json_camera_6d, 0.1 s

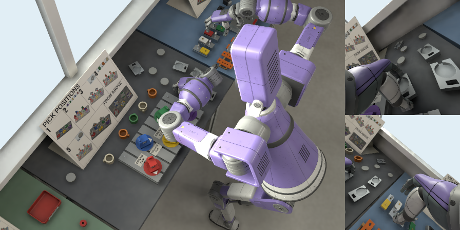R 203 -383 1826, -3 46 89, -93 -33 14, 63, tips 15 7 125, 23 86 125, 6 86 125, -10 40 66. L 66 -109 1866, -2 46 89, 96 26 -11, 72, tips 16 -3 125, 23 -90 126, 6 -89 126, -10 -41 66. Base. Camera 1623, 2 -46 -89
{"right": {"position": [0.203, -0.383, 1.826], "rotation": [-0.359, 0.823, -0.441, -0.933, -0.332, 0.140], "gripper": 0.063, "thumb": [0.015, 0.007, 0.125], "index": [0.023, 0.086, 0.125], "middle": [0.006, 0.086, 0.125], "ring": [-0.010, 0.040, 0.066]}, "left": {"position": [0.066, -0.109, 1.866], "rotation": [0.282, -0.851, 0.443, 0.959, 0.259, -0.112], "gripper": 0.072, "thumb": [0.016, -0.003, 0.125], "index": [0.023, -0.090, 0.126], "middle": [0.006, -0.089, 0.126], "ring": [-0.010, -0.041, 0.066]}, "base": [0.000, 0.000, 0.000]}

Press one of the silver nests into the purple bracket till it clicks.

{"right": {"position": [0.203, -0.383, 1.826], "rotation": [-0.359, 0.823, -0.441, -0.933, -0.332, 0.140], "gripper": 0.063, "thumb": [0.015, 0.008, 0.125], "index": [0.023, 0.086, 0.125], "middle": [0.006, 0.086, 0.125], "ring": [-0.010, 0.040, 0.066]}, "left": {"position": [0.066, -0.109, 1.866], "rotation": [0.282, -0.851, 0.443, 0.959, 0.259, -0.112], "gripper": 0.065, "thumb": [0.015, -0.007, 0.125], "index": [0.023, -0.086, 0.126], "middle": [0.006, -0.084, 0.126], "ring": [-0.010, -0.041, 0.066]}, "base": [0.000, 0.000, 0.000]}
